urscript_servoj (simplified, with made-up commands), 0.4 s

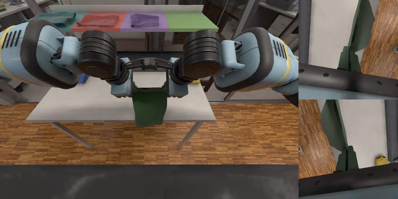R joints 110 32 -76 123 69 -89 -4, 465 -62 1043, 42 20 -88, 90 0 43, 2. L joints 119 33 -87 122 73 -80 -2, 466 60 1042, 42 -21 -88, -90 1 -43, 2. Torso joints 438. Base. Head 0 52. Camera 172 0 1343, 62 0 -78, 0 -100 0
right: servoj([1.9144, 0.5661, -1.3312, 2.1457, 1.2034, -1.5513, -0.0762])
right: rq_move(250)
left: servoj([2.0773, 0.5828, -1.5104, 2.1378, 1.2722, -1.3994, -0.0397])
left: rq_move(250)
set_torso([0.438])
set_base([0.000, 0.000, 0.0000])
set_head([-0.0012, 0.8993])

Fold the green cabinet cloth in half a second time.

right: servoj([1.8543, 0.5573, -1.3748, 2.0023, 1.1038, -1.4508, -0.1975])
right: rq_move(253)
left: servoj([2.0157, 0.5634, -1.5645, 1.9945, 1.1805, -1.3061, -0.1424])
left: rq_move(254)
set_torso([0.440])
set_head([-0.0005, 0.8976])
